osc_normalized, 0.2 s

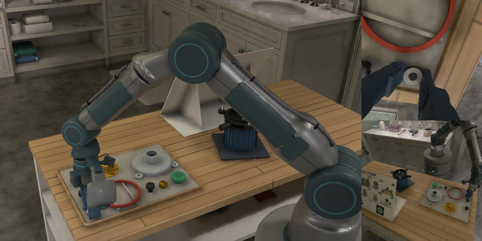R 401 458 20, -13 -1 -99, -99 -10 13, 29. Camera -511 624 805, 80 -37 -48, -41 -91 2

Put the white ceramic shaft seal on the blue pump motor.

[0.001, 0.000, 0.009, 0.000, 0.000, 0.000, 0.47]
